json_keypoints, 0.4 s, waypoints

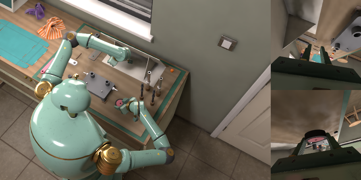R 391 36 875, -6 71 -70, -100 -1 7, 67. L 528 268 989, 3 59 -80, -95 -25 -21, 30. Base. Camera -4 -502 2248, 34 35 -88, 72 -69 0
{"right": {"points": [398.2, -49.1, 959.4, 434.5, 36.2, 871.6, 348.1, 35.5, 878.0]}, "left": {"points": [525.0, 196.3, 1085.9, 504.5, 261.4, 984.1, 551.5, 273.7, 994.7]}, "base": [0.0, 0.0, 0.000]}

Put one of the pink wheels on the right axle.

{"right": {"points": [399.6, -49.6, 979.1, 423.8, 22.0, 878.4, 361.9, 50.8, 913.1]}, "left": {"points": [525.0, 196.3, 1085.9, 504.6, 261.4, 984.2, 551.6, 273.7, 994.7]}, "base": [-0.1, 0.0, 0.000]}
